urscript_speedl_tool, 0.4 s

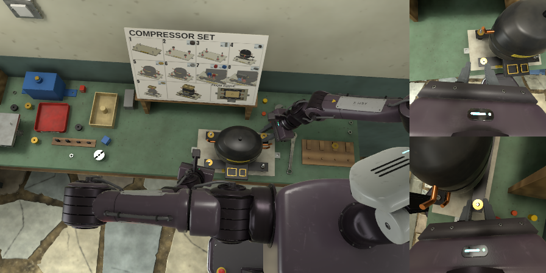R 225 1273 436, -49 87 -9, -19 0 98, 24. L -14 1209 308, 13 82 56, 97 0 -23, 32. Base. Camera 1339, 0 95 32, 100 0 0

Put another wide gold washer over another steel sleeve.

speedl(in_tool([-0.007, 0.001, 0.011, 0.00, 0.00, 0.00]), a=5) # right
rq_move(203) # right
speedl(in_tool([0.000, 0.000, 0.000, 0.00, 0.00, 0.00]), a=5) # left
rq_move(180) # left
set_base([0.000, 0.000, 0.000])
